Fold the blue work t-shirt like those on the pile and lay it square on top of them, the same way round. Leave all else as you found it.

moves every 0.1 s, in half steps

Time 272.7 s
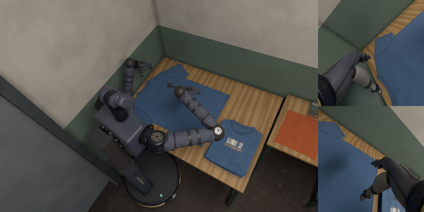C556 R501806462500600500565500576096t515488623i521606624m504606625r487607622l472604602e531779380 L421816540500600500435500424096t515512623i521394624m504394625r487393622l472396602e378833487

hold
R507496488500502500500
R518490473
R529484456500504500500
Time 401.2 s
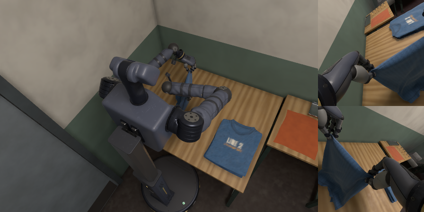C556 R496791457501599517598496518003t519534625i522554627m507551626r487547622l473548609e543736412 L507792510502600498402502521002t515465624i521448626m504447627r488453621l473451609e420757474

R535456500502484489500 L499460506496482491500
R539458501502484489500 L501460504496482491500
R539462501502482489500m499486493 L499464504498480490500
R540464503502482491500e536446487 L499466504498480490500
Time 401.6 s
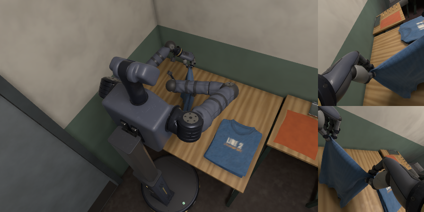C556 R503783457505598518595490529003t520535625i522554627m506551626r487547622l473548609e550727410 L507784511508600496401509510002t515465624i521448626m504447628r488453621l473451609e417759473

R542466504504482491500i496470485e535430490 L499468504498480490500
R543468506504480489500t502545474i496469484m503487493e535436483 L499472504498480490500
R545472508502478489500e537450473 L499474506500478490500
R547472509502478491500e539458464 L499474506500476490500
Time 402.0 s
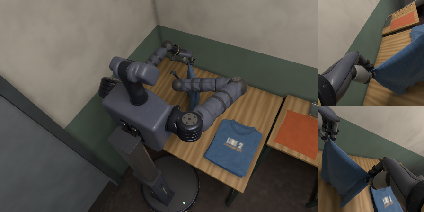C556 R514775459510597521588481544002t520535625i522555627m505550626r487547622l473548609e558714406 L507777513517598498402517492002t514464624i521448626m504447628r488453621l473451609e414761472

R552472512504478491500t502545474m500486492e539460458 L499474504500474490500
R555474516504478491500e538460454 L501474504500474490500
R554476518504476493500e537468448 L500476502500474492500m502519490
R555476522504476493500e538478442 L500478502502472491500
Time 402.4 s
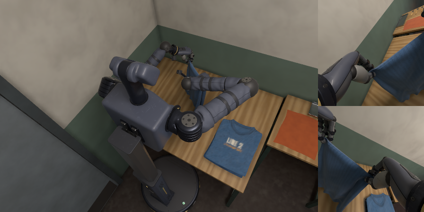C556 R525770463512596526578474557001t521536625i522555627m505549626r487547622l473548609e566706397 L507772514524597501407524474002t514464624i521448626m503446628r488453621l473451609e413764469

R555478524506476492500 L501480504502472491500
R554480526506476492500 L503482503502472491500i497528486
R552484529506476492500 L502486501502474491500
R551486531506478492500 L502486501503474493500i497528485
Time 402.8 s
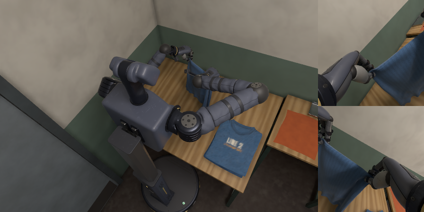C556 R536766469513594532564468569001t522536624i522555627m505549626r487547622l473548609e572703386 L508768515530595508416530456002t513464624i521448626m502446628r488453622l473451609e413767465

R549488532507478494500e516482461 L504490501503474493500t508455474
R547490532507478494500 L506492501504476493500e504510489
R545492533507480494500 L506494501505476495500e498506499
R541494535507480496500 L505494503503478495500
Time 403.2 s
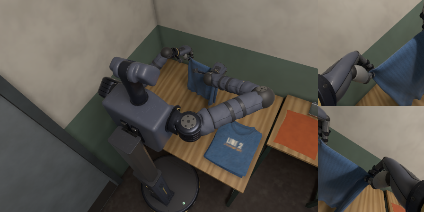C556 R546764476512592538551462577001t523536624i522555627m505549625r487547622l473548609e574700379 L509766515532593517427535442002t512464624i521448626m502446628r488453622l473451609e414770462

R541494535507480496500 L507494503503478495500e505500497
R539496534507482496500 L509496502503478495500t509455475e500496502
R539496534507482496500 L511494502505480497500e502494508
R535498535507482496500 L511496502503482497500e504494509
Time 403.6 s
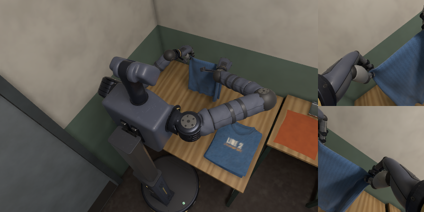C556 R555762484509590544538457582000t523536624i522555627m505548625r487547622l473548609e575700376 L511765516532592524438539432002t512464624i521448626m502446628r488453622l473451609e415769462

R535498535508484498500 L511498502503482497500e510496506
R533498535506484499500 L511496504503482497500m503520489e515496501
R531498536506484499500 L511496504503482497500e516496498
R529498534506486499500 L511498504503482497500e516496500
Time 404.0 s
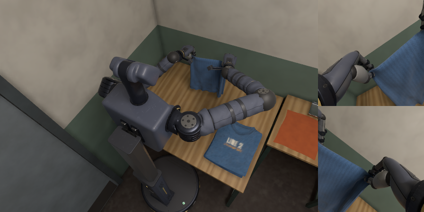C556 R561762491505588548528453584000t524537624i522555627m505548625r487547622l473548609e575701377 L513764517531591529447542426002t512464624i521448626m503446629r488453622l473451609e417768462

R526498533506488499500 L511498502503484497500e516496500
R524498533506488499500 L511496502503486497500e517494502
R522498532506488499500 L511498504501486498500e515492505
R521498528506488499500 L511500504502488500500e516492506
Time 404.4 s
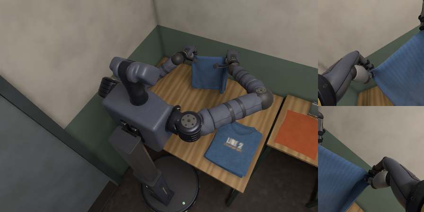C556 R567762499501586552518449584000t524537624i522555627m505548625r487547622l473548609e574704380 L516764518528589535458545421002t511464624i521448626m504445629r488453621l473451609e421767463

R521498526506490499500 L511498504502488500500e514490507
R518500524504490501500 L509498502502488500500e512490507
R516498523504492501500 L509498502501490498500e510490508
R513498520504492499500 L509498502501492498500e508490508
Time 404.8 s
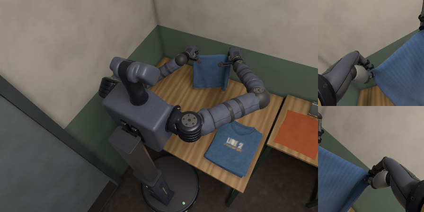C556 R571762504497584554512446584000t524537624i522555627m505548625r487547622l473548609e573708383 L518764519526588539465546418002t511464624i521448626m504445629r488453621l473451609e424765465

R510498518504494499500 L507498503502492500500e508490508
R510500514504496499500 L504500501502494500500e506490509
R506498509502498500500
hold
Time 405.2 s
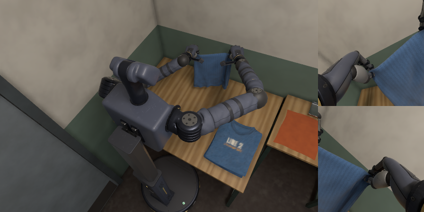C556 R573762508495583556508445583000t524537624i521555627m505548625r487547622l473548609e571711385 L520764519525588541469547418002t511463624i521448626m504445629r488453621l473451609e425763466

hold
hold
hold
hold
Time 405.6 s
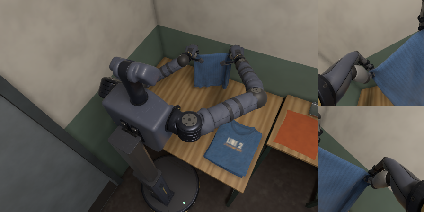C556 R572762508495583556508445583000t524537624i521555627m505548625r487547622l473548609e571711386 L519764519525588541469547418002t511463624i521448626m504445629r488453621l473451609e425763466

hold
hold
hold
hold
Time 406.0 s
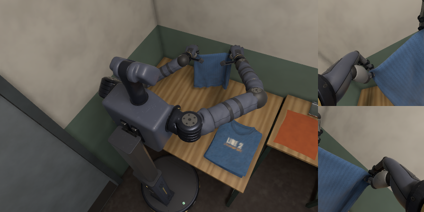C556 R572762508495583556508445583000t524537624i521555627m505548625r487547622l473548609e571711385 L519764519525588541469547418002t511463624i521448626m504445629r488453621l473451609e425763466

hold
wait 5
B499500501
B492500511
B481500529
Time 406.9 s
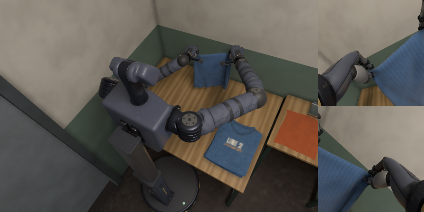C556 R571762508495583556508445583000t524537624i521555627m505548625r487547622l473548609e571711386 L518764519524588541469547417002t511463624i521448626m504445629r488453621l473451609e423763465

R493496497 L493496497 B471499545
L485492495 B468498550
R485490495 B472499542
B483500523
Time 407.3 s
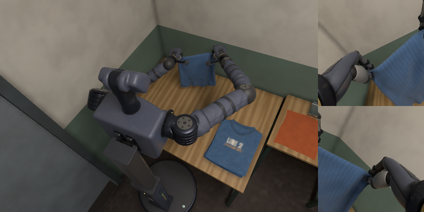C556 R543761513488583555496445583000t525537624i521555627m505547625r487547622l473548609e561711393 L489763517519588544481547414002t511463624i521449626m504445629r488453621l473451609e404763452

R515504503 L513504501 B494500503
R526512504 B498500486
B497500471
R505500497 L504498499 B495500458
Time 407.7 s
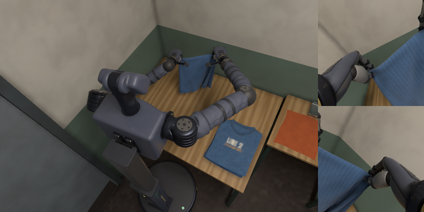C556 R549763510489583554499445584000t525537624i521555627m505547625r487547622l473548609e561711387 L495765515520588543478547414002t511463624i521449626m504445629r488453621l473451609e406763450

R495488489 L495490489 B493500447
R493488487 B490500438
R500496492 B489501431
B489501426
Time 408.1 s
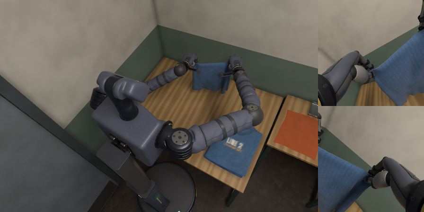C556 R571761482499583556513445582000t525537624i522555627m505547625r487547622l473548609e563711360 L519764497528588539464547420002t511463624i521449626m504445629r488453621l473451609e422763450

Rt498543475 L506502501 B489501424
B489501425
B490501427
R493494497 B490501433
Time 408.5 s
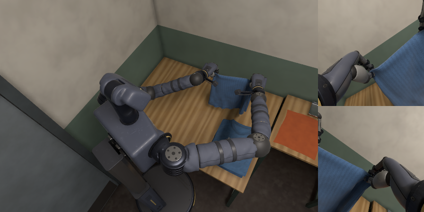C556 R594762444511583555531445577000t524537624i522555627m505548625r487547622l473548609e558711327 L547764470535588532447547430002t512464624i521448626m504445629r488453621l473451609e441763446

L494498501 B491501441
B493500452
R499500506 B495500463
L499502506 B496500476
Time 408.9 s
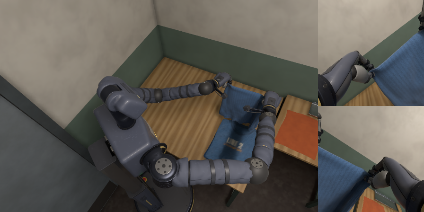C556 R604761415519583553542444572000t524537624i522555627m505548625r487547622l473548609e551711306 L561764449540588527437547439002t512464624i521448626m504445629r488453621l473451609e453763441

L497500505 B498500489
R497498505 L495498505
hold
L499500502
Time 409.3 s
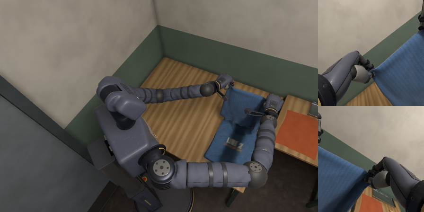C556 R604761413520583552544445571000t524537624i522555627m505548625r487547622l473548609e550711303 L562764447540588526436547440002t512463624i521448626m504445629r488453621l473451609e454763440

hold
hold
hold
hold
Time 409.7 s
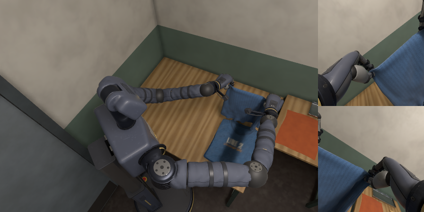C556 R604762413520583552544445571000t524537624i522555627m505548625r487547622l473548609e550711303 L562764446540588526436547440002t512463624i521448626m504445629r488453621l473451609e454763440

hold
hold
hold
hold
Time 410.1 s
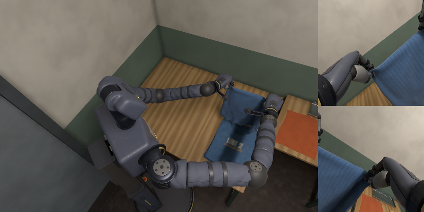C556 R604762413520583552544445571000t524537624i522555627m505548625r487547622l473548609e550711303 L562764447540588526436547440002t512463624i521448626m504445629r488453621l473451609e453763440

hold
hold
hold
hold
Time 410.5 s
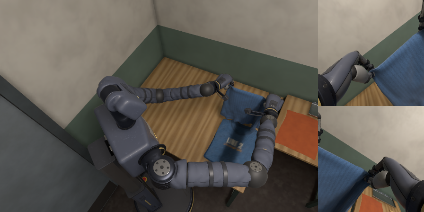C556 R604761413520583552544445571000t524537624i522555627m505548625r487547622l473548609e550711303 L562764447540588526436547440002t512463624i521448626m504445629r488453621l473451609e454763440

hold
hold
hold
hold
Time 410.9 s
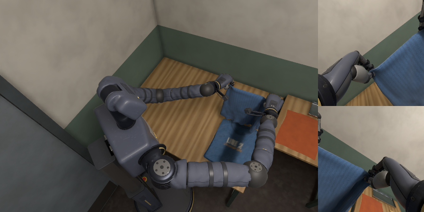C556 R604762413520583552544445571000t524537624i522555627m505548625r487547622l473548609e550711303 L562764447540588526436547440002t512463624i521448626m504445629r488453621l473451609e454763440

hold
hold
hold
hold
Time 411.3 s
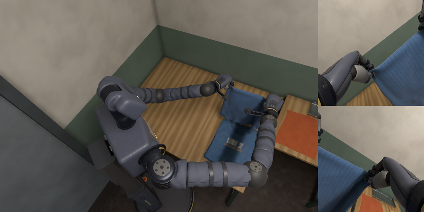C556 R604762413520583552544445571000t524537624i522555627m505548625r487547622l473548609e550711303 L562764447540588526436547440002t512463624i521448626m504445629r488453621l473451609e454763440

hold
hold
hold
hold
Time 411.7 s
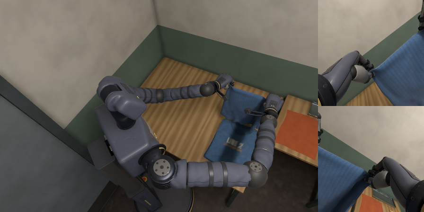C556 R604762413520583552544445571000t524537624i522555627m505548625r487547622l473548609e550711303 L562764447540588526436547440002t512463624i521448626m504445629r488453621l473451609e454763440

hold
hold
hold
hold
R503500503 L504500501
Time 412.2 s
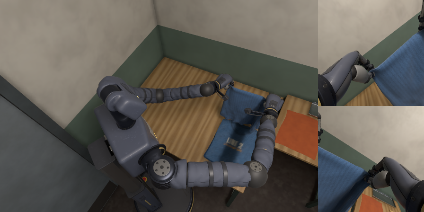C556 R604762413520583552544445571000t524537624i522555627m505548625r487547622l473548609e550711303 L562764447540588526436547440002t512463624i521448626m504445629r488453621l473451609e454763440

R508500508500498500500 L511500502500498500500
R515500513502498500500 L517500504
R524500513502498500500 L518500508498498500500
R526502514502496500500 L521500511498496500500
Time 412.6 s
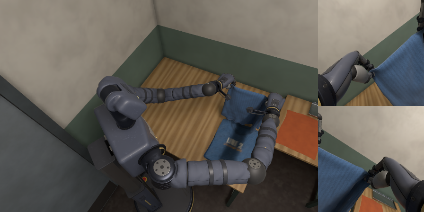C556 R608762415520582553543444571000t524537624i522555627m505548625r487547622l473548609e550712307 L565764448540588526436547439002t512463624i521448626m504445629r488453621l473451609e456762439

R526502514504496499500 L523500511
R526502514503496497500 L523502509500498502500
R528500514501496498500 L523500509500496502500
R526500516502498500500 L521500509
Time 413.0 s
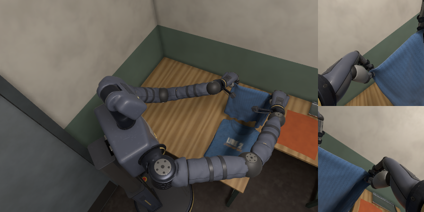C556 R613762418519581555539442572000t524537624i522555627m505548625r487547622l473548609e549716315 L570765450538589527438546437002t512464624i521448626m504445629r488453621l473451609e461759438

R524500515502498500500 L518500508500498500500
R519500512502498500500 L516500506498498500500
R514500507502498500500 L512500505
R507500503
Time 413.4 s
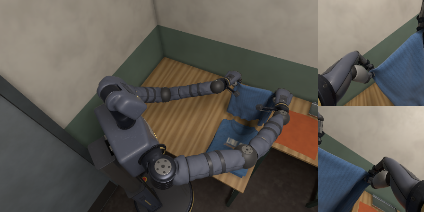C556 R618762421517581556538442572000t524537624i522555627m505548625r487547622l473548609e547718323 L574765451537589526438545435002t512464624i521448626m504445629r488453621l473451609e464757437

L500498500
hold
hold
hold
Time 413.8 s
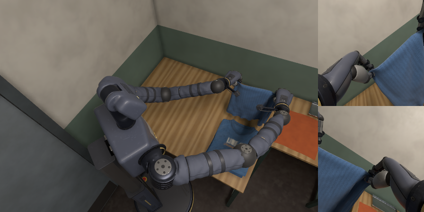C556 R618762421518581557538441572000t524537624i522555627m505548625r487547622l473548609e547718324 L574765451537589526438545435002t512464624i521448626m504445629r488453621l473451609e464757436

hold
hold
hold
hold
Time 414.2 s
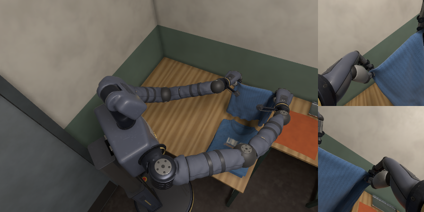C556 R618762421518581557538441572000t524537624i522555627m505548625r487547622l473548609e547718324 L574765452537589526438545435002t512464624i521448626m504445629r488453621l473451609e464757437

hold
hold
hold
hold
hold
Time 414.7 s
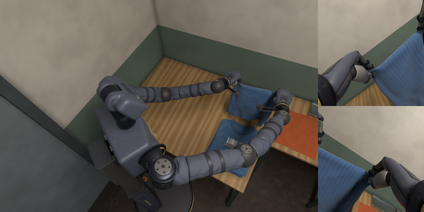C556 R618762421518581557538441572000t524537624i522555627m505548625r487547622l473548609e547718324 L574765452537589526438545435002t512464624i521448626m504445629r488453621l473451609e464757437

hold
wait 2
R500504500 L500504500
R500516500e500518500 L500516500e499516504
R498532500e500536498 L498534500e499534504
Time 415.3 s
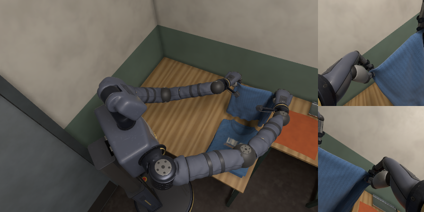C556 R618765421518581557538441572000t524537624i522555627m505548625r487547622l473548609e547720324 L574768452537589526438545435002t512464624i521448626m504445629r488453621l473451609e464758437

R500546500e500546500 L498546500e498544500
R502552500e497550505 L500552500e498546499
R500550500e499548504 L500548498e500544498
R500542498e500542500 L500542498e500542500
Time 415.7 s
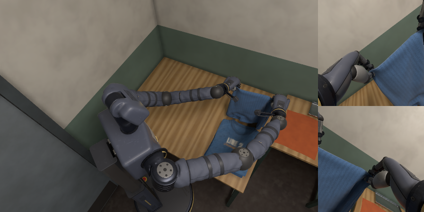C556 R618776421517581557538441572000t524537624i522555627m505548625r487547622l473548609e546730325 L574778452537589526438545435002t512464624i521448626m504445629r488453621l473451609e463767437

R498532499e501536498 L500532498e502538501
R500520498e503526493 L498520500e503532503
hold
R500498500
